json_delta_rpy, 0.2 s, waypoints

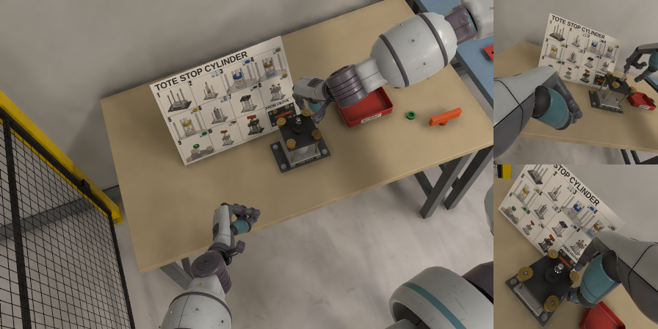R 741 16 183, 0 0 -100, 99 11 0, 24, tips 21 27 153, 22 89 154, 9 54 93. L 578 315 143, 3 -77 -64, -100 -3 0, 0, tips 12 -56 151, 27 -55 152, 9 -54 92. Base. Camera 121 445 1350, 44 -14 -89, -52 -85 -12

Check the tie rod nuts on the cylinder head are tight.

{"right": {"position": {"x": 7.7, "y": -1.7, "z": -3.0}, "rotation": {"roll": 0.5, "pitch": -0.1, "yaw": 8.5}, "grip": 0.21, "thumb": {"thumb_x": -0.2, "thumb_y": -0.5, "thumb_z": 0.3}, "index": {"index_x": 0.5, "index_y": 0.0, "index_z": -0.1}, "middle": {"middle_x": 0.0, "middle_y": 0.0, "middle_z": -0.2}}, "left": {"position": {"x": -0.1, "y": 0.2, "z": -0.1}, "thumb": {"thumb_x": 9.3, "thumb_y": 4.5, "thumb_z": 2.5}, "index": {"index_x": -1.9, "index_y": -9.6, "index_z": 2.9}, "middle": {"middle_x": 0.0, "middle_y": 0.0, "middle_z": 0.1}}, "base": {"forward": -0.1, "left": -0.1, "turn_left": 0.0}}
